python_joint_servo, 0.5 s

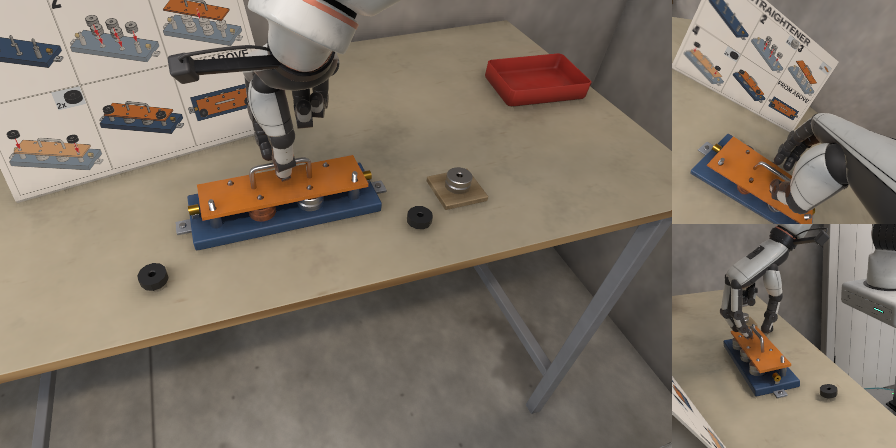R joints -26 19 105 -48 34 53, 658 239 96, 0 0 -100, 100 -8 0, 25, tips 22 42 176, 33 88 178, 9 89 178, -14 57 94, -30 56 84. Torso joints 465. Camera 139 359 507, 65 -25 -72, -36 -93 0
arm.servo_j([-0.458, 0.338, 1.829, -0.845, 0.586, 0.929])
arm.gripper.move(0.025)
arm.move_thumb(0.022, 0.042, 0.176)
arm.move_index(0.033, 0.088, 0.178)
arm.move_middle(0.009, 0.089, 0.178)
arm.move_ring(-0.014, 0.057, 0.094)
arm.move_little(-0.030, 0.056, 0.084)
torso.move(0.465)

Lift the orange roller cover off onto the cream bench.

arm.servo_j([-0.460, 0.347, 1.833, -0.859, 0.576, 0.953])
arm.gripper.move(0.024)
arm.move_thumb(0.022, 0.044, 0.176)
arm.move_index(0.034, 0.089, 0.178)
arm.move_little(-0.030, 0.056, 0.085)
